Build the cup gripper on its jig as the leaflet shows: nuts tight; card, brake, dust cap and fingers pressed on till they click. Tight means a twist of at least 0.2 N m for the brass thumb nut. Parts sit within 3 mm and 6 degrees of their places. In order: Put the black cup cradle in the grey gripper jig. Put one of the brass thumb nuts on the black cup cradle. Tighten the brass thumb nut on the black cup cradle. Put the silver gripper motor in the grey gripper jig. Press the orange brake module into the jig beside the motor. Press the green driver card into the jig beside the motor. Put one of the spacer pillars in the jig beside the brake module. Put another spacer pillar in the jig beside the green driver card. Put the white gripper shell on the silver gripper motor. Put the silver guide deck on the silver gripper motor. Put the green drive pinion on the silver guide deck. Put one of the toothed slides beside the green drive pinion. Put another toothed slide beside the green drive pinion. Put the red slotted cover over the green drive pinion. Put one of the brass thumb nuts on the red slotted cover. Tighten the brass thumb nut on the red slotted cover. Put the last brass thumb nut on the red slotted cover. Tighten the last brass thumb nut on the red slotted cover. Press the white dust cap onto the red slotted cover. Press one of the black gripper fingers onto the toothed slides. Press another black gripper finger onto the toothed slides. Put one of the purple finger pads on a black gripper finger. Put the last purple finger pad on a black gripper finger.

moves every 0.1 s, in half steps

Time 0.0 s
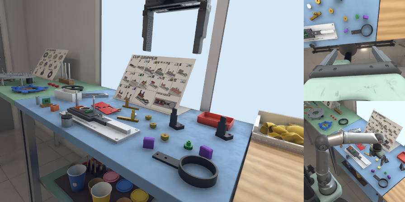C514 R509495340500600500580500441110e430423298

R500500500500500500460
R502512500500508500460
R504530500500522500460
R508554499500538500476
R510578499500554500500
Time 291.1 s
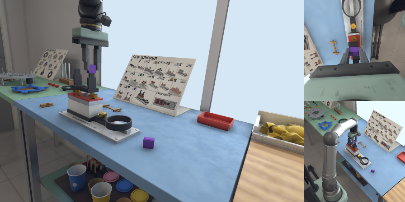C514 R447513398500600500441500419028e436427312

R500510500
R500510500
R500510500
R500510500
R500510500
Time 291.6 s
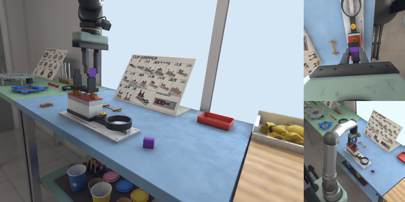C514 R447516398500600500441500419028e437428313

R500506500
hold
hold
R500500500500500500510
R500500500500500500509
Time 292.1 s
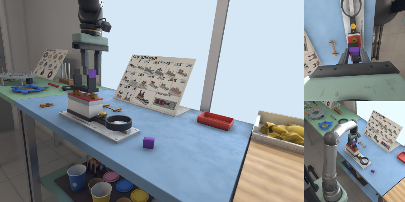C514 R447517398500600500441500419034e437428313

hold
hold
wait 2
R500480498
R504462494500504500510
R528466480500516500500
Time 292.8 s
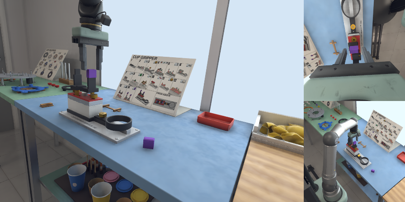C514 R448512397500600500440500420048e436427311

R551484464498528500500
R564514453500534500500
R566542449500538500500
R569554447500538500500
R569556447500538500500
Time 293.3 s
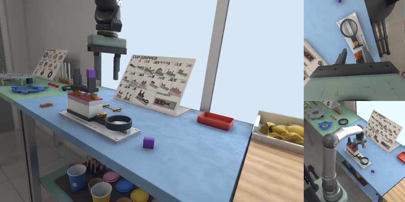C514 R467520383500600500416500446048e439425305

R568556449500538500500
R568556449500538500500
R568556449500538500500
R568556449500536500500
R568556449500536500500
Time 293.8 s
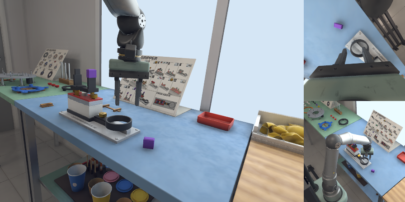C514 R486536369499600500402499480048e444426306

R566554449500538498500
R562552451498536498500
R556546458500530500500
R545538468500524500500
R532526477500518498500
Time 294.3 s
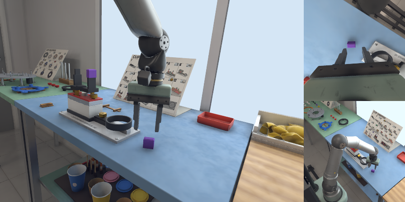C514 R501548358500600500400500509048e451429311

R517514487500510498500
R509506493
hold
R500500500500500500500
hold
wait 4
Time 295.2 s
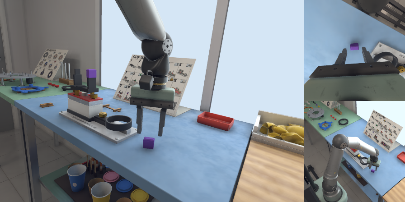C514 R503550356500600500401500512048e452430312

R500514500
R498530498
R498536498
R500532500
R502520500
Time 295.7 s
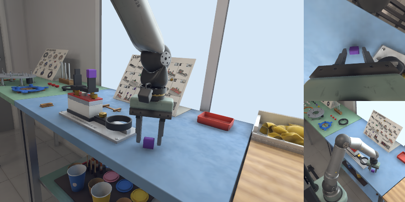C514 R502557356500600500401500512048e455432316

R500508500
R500502500
hold
R500500500500502500460
R500500500500502500460
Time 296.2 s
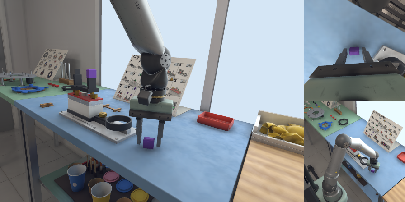C514 R502558356500600500401500513031e455433317

R500500500500500500460
R500500500500500500490
R500500500500500500490
R500500500500500500490
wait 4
R496480504500498500500
R487460509500494500500
R466446523500486500500
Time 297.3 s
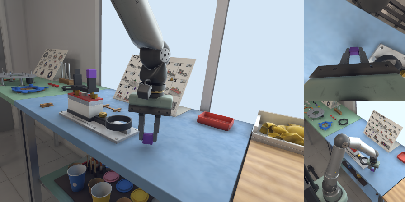C514 R501553357500600500401500511028e453431314

R449438540500478500500
R438434547500474500500
R434434549500472502500
R434434551498472502500
R434434551498472500500
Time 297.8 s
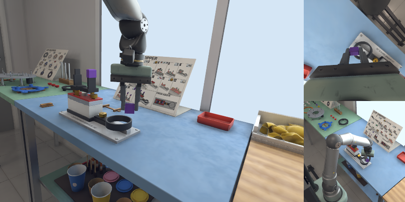C514 R485535370500600500401500486028e443426307

R432434551500472500500
R434434549500472502500
R434434549500472502500
R434434551500472500500
R434434551500472500500
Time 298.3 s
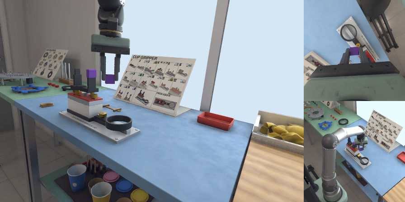C514 R466516384500600500408500460028e438425304

R431438553500472502500
R429450554500470500500
R425464556500468500500
R419484559500466502500
R419502561502466502500
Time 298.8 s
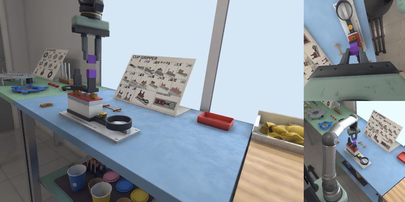C514 R445504399500600499425499434028e435427312

R425512558502470500500
R434516551500474500500
R451520536500480500500
R470522522502486500500
R487514509
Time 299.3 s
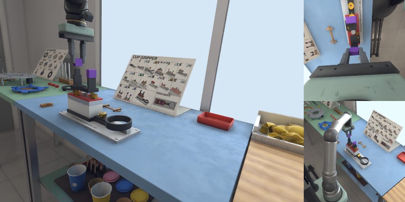C514 R429509411500600500441500419028e432432323

R496508504
R500504500e508502503
hold
hold
hold
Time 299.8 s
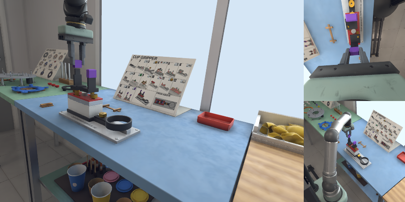C514 R429510411500600500442500419028e433432323

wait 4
R500502500
R500506500
R500508500
R500510500
R500510500
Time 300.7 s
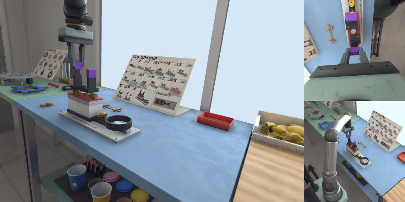C514 R429511411500600500442500419028e433433323

R500510500
R500514500
R500516500
R500510500
R500508500
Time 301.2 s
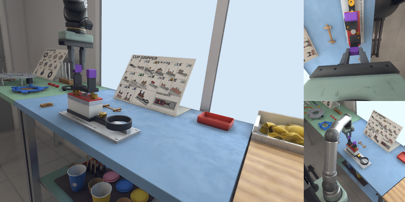C514 R429515411500600500442500419028e433433324

R500508500
R500508500
R500510500
R500508500
hold
hold
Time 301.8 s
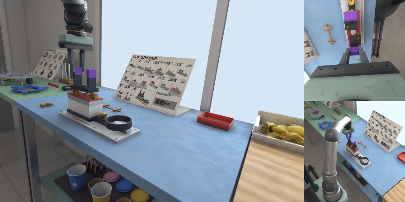C514 R429517412500600500442500419029e433433324

R500502500500500500510
R500502500500500500509
hold
hold
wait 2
R500478500
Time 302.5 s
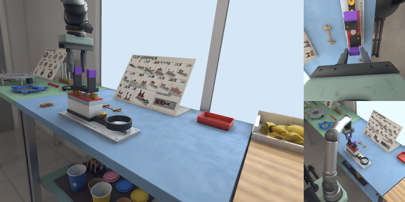C514 R429517412500600500442500419038e433433325

R500458500
R498444498500496500500
R496440496498488500522
R489446487500470500500
R484456477500448500500
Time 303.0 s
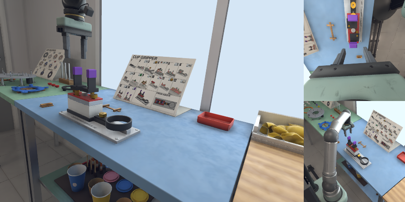C514 R428504411500600500448500415056e433431320

R480468470500436500500
R478478470500434500500
R480484472498438500500
R482486474498446500500
R489490485500464500500
